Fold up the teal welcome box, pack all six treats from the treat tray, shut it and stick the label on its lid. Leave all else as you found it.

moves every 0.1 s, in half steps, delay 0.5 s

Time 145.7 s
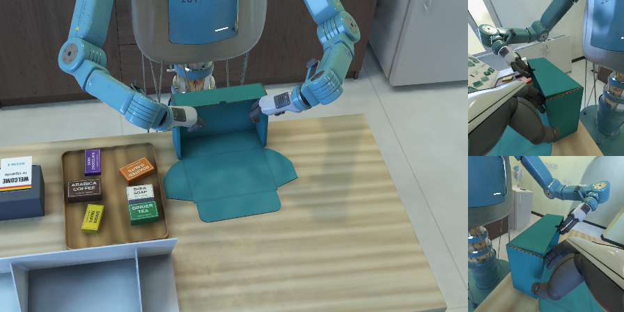C547 R481829579489589544597501524041t515519624i521575626m504575625e419795602 L539829593490589544597499524041t515481624i522425625m504425625e587797642

R495554528 L495556524
R494542520 L495542519
R496524511 L498524510
hold
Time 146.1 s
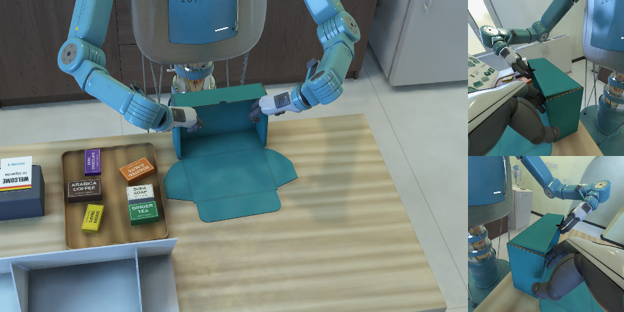C547 R481829579489589543597501524041t515519624i521575626m504575625e419796603 L539829593490589544597500524041t515481624i522425625m504425625e587798643

L500500500
hold
hold
Rt500505500i500495500m500495500 Lt500495500i500504500m501505500
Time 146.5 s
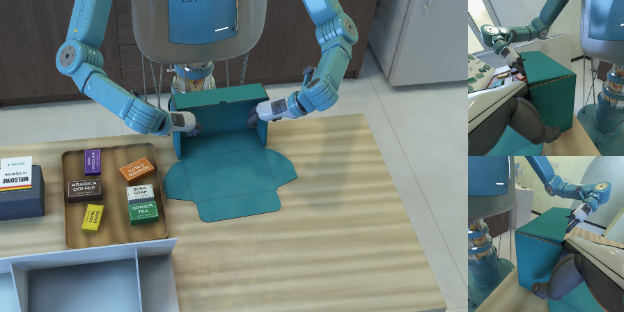C547 R480839584489590543597500524041t515519624i521575626m504575625e416801607 L538839598490589544597500524041t515481624i522425625m504425625e587802647

hold
Ri500494500m500495500 Li500504500m500505500
Rt500503500i500494500m500495500 Lt500496500i500504500m500505500
Rt500503500i500494500m500496500 Li500504500m500505500
Ri500494499m500495500 Lt500497500i500504500m500505500
Rt499503500i500494499m500495500 Lt500497500i500504500m500505500
